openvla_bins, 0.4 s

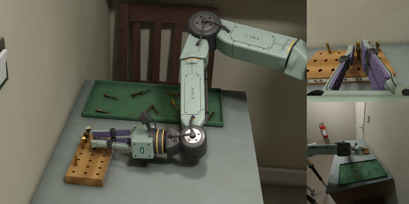R -141 101 1324, -99 -1 15, 14 -45 88, 15. Base. Camera 790, 4 -87 -49

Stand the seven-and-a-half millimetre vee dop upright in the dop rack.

130 128 128 128 128 128 33 128 128 128
